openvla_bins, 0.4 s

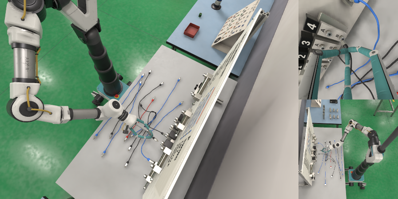R 10 217 934, 71 60 38, -51 6 86, 0, tips 0 -5 197, 6 0 200, -5 0 200. Base. Camera 1038, 2 -39 -92

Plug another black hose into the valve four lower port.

128 131 132 128 128 129 39 128 128 128 128 128 128 128 128 128 128 128 128
